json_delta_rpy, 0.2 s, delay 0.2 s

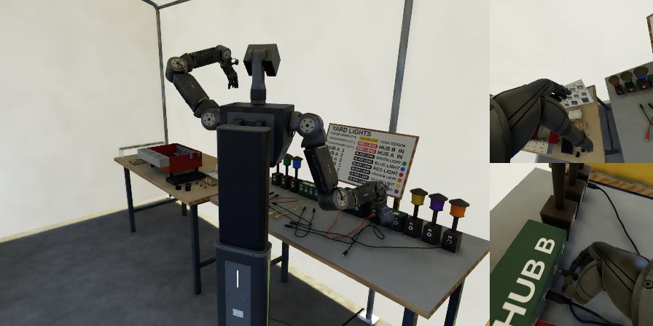R 355 -538 859, 56 9 -83, -52 -74 -43, 3, tips 15 27 91, 15 47 92, 5 38 53, -8 36 47, -18 35 43. L 480 305 1465, 0 0 -100, -100 0 0, 81, tips 13 10 103, 18 -89 104, 3 -90 105, -11 -90 102, -24 -88 86. Base. Camera -1211 -461 1570, 89 37 -28, 38 -92 0

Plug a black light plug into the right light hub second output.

{"right": {"position": {"x": 1.8, "y": -1.1, "z": -0.1}, "grip": 0.00}}
